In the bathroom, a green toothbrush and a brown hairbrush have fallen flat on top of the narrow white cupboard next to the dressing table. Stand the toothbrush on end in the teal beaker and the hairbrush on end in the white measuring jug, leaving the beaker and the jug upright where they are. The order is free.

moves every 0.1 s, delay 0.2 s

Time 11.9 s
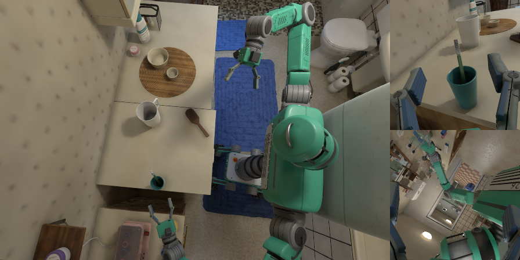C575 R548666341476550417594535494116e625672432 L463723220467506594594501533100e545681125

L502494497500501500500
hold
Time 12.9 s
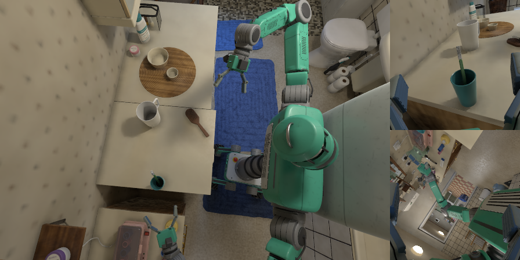C575 R535682341475564427592539503116e613665429 L464719216467506594594500533116e547681123

R472549500528496504485e461465477
R473549501528495503500e457465472
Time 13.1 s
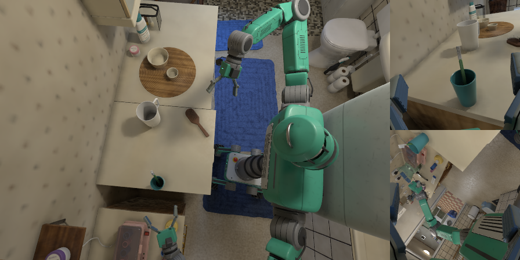C575 R528692341475576440590541513116e606658426 L464719216467506594594500533116e547681123

R474550502528495502482e454466466
R475550502527495501500e451470460
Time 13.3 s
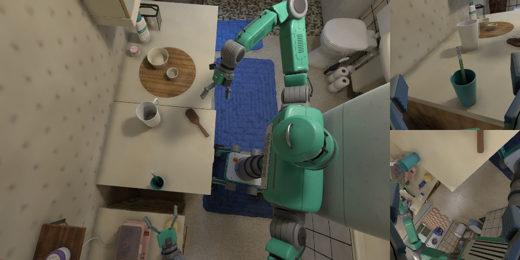C575 R522703341475586455589539525102e597651420 L464719216467506594594500533116e547681123

R476550502527494500495e447474454
R477551503527494499500e444480448
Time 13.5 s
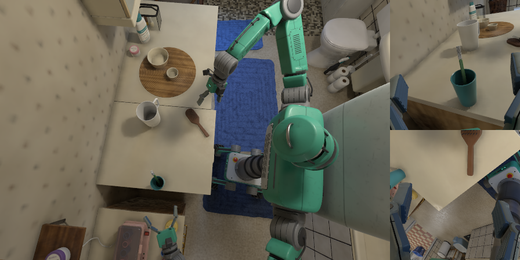C575 R516714342476593471587534535093e587645412 L464719216467506594594500533116e547681123

R478551503527494499500e443488444
R480551504526494498500e444499443
